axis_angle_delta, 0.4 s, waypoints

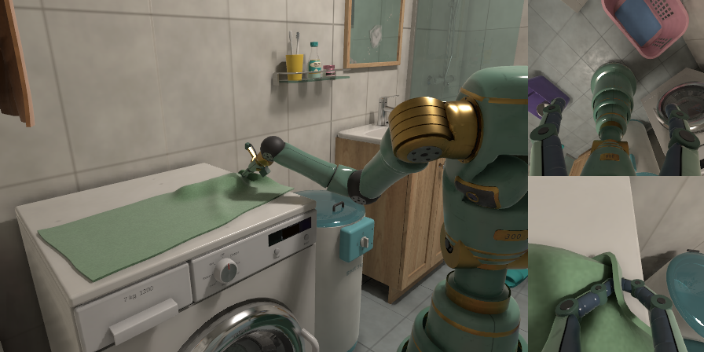R -331 -531 878, -63 -50 -60, -72 66 21, 0, tips 0 -4 94, 0 5 95. L 358 -3 1022, 0 0 -100, 0 -100 0, 83, tips 0 50 96, 0 -49 97. Camera 711 -394 1204, -95 -8 -30, -7 100 -3

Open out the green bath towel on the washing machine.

right position: -0.1 0.0 0.5; rotation: -0.64 -0.76 0.08 3.3; thumb: 0.0 2.1 -1.6; index: 0.0 -3.1 -2.8
left position: 0.0 0.0 0.0; rotation: -0.67 -0.74 0.01 0.1
